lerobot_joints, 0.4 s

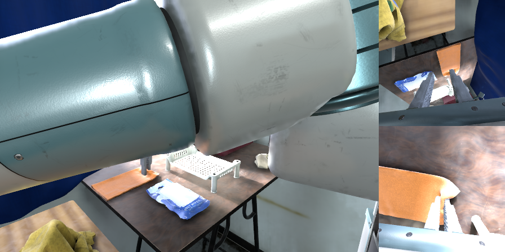R joints 61 35 -74 85 69 -82 60, 657 -214 17, 2 7 -100, -22 -97 -8, 9. L joints 70 42 -71 99 -84 65 -59, 633 92 204, 6 -61 -79, 93 -25 26, 39. Torso joints 749. Base. Camera 70 454 461, 47 -84 -27, -87 -49 1
{"right_j1.pos": 61.0, "right_j2.pos": 34.9, "right_j3.pos": -74.4, "right_j4.pos": 84.6, "right_j5.pos": 68.6, "right_j6.pos": -81.9, "right_j7.pos": 59.9, "right_grip.pos": 7, "left_j1.pos": 69.9, "left_j2.pos": 41.9, "left_j3.pos": -71.2, "left_j4.pos": 99.4, "left_j5.pos": -84.0, "left_j6.pos": 64.8, "left_j7.pos": -58.6, "left_grip.pos": 31, "t1.pos": 748.7, "forward.pos": 0.0, "left.pos": 0.0, "turn_left.pos": 0.0}

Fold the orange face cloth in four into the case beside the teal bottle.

{"right_j1.pos": 63.1, "right_j2.pos": 35.3, "right_j3.pos": -73.5, "right_j4.pos": 87.1, "right_j5.pos": 69.9, "right_j6.pos": -85.2, "right_j7.pos": 61.7, "right_grip.pos": 4, "left_j1.pos": 69.9, "left_j2.pos": 41.9, "left_j3.pos": -71.2, "left_j4.pos": 99.6, "left_j5.pos": -84.1, "left_j6.pos": 64.8, "left_j7.pos": -58.5, "left_grip.pos": 31, "t1.pos": 748.6, "forward.pos": 0.0, "left.pos": 0.0, "turn_left.pos": 0.0}
